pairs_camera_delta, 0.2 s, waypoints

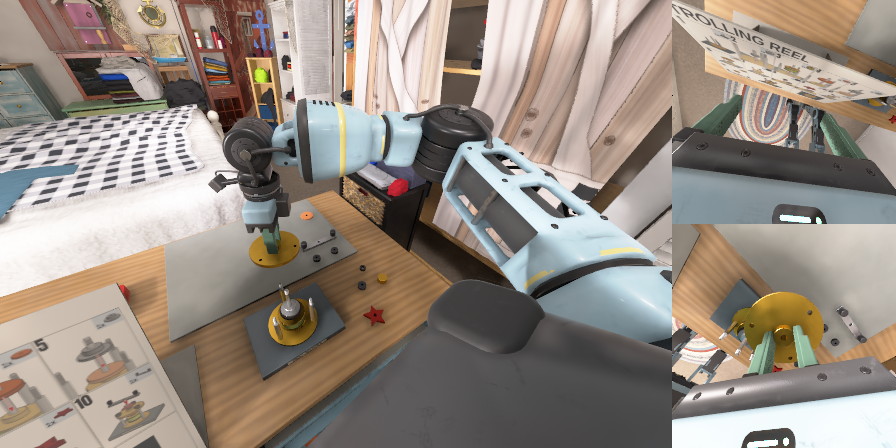R -133 39 479, -1 78 62, -4 -62 78, 27. L -422 132 100, 0 78 63, 79 -39 48, 110. Base. Head -38 39. Camera 503, 0 -78 -63

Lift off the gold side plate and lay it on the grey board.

R: position x=-18 y=-19 z=+41 rotation rx=+0.7 ry=-0.2 rz=+0.2 grip=-9 | L: position x=+0 y=+0 z=+0 | base forward=+0 left=+0 turn_left=+0.0
